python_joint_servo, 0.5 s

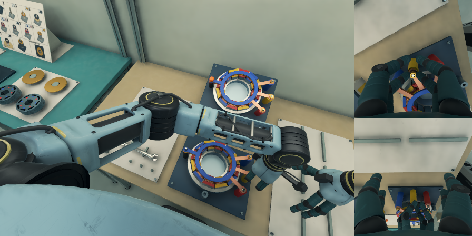R joints 81 86 -106 123 -92 60 36, 351 -291 987, 0 26 -97, -100 1 0, 112, tips 19 -66 132, 19 66 131, -19 66 131, -19 -66 131. L joints 63 -12 -90 74 65 -84 59, 344 -169 970, -3 -8 -100, -89 45 0, 8, tips 19 13 131, 19 -12 131, -19 -13 131, -19 13 132. Torso joints 843. Base. Camera 118 24 1531, 51 21 -83, 38 -93 0
right.servo_j([1.406, 1.493, -1.851, 2.150, -1.614, 1.049, 0.622])
right.gripper.move(0.112)
right.move_thumb(0.019, -0.066, 0.132)
right.move_index(0.019, 0.066, 0.131)
right.move_middle(-0.019, 0.066, 0.131)
right.move_ring(-0.019, -0.066, 0.131)
left.servo_j([1.098, -0.210, -1.563, 1.285, 1.136, -1.466, 1.027])
left.gripper.move(0.008)
left.move_thumb(0.019, 0.013, 0.131)
left.move_index(0.019, -0.012, 0.131)
left.move_middle(-0.019, -0.013, 0.131)
left.move_ring(-0.019, 0.013, 0.132)
torso.move(0.843)
base.move(0.000, 0.000, 0.000)

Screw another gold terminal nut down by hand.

right.move_index(0.019, 0.066, 0.132)
right.move_middle(-0.019, 0.066, 0.132)
right.move_ring(-0.019, -0.067, 0.131)
left.servo_j([1.125, -0.213, -1.587, 1.278, 1.204, -1.473, 0.573])
left.gripper.move(0.009)
left.move_middle(-0.019, -0.011, 0.131)
left.move_ring(-0.019, 0.007, 0.129)
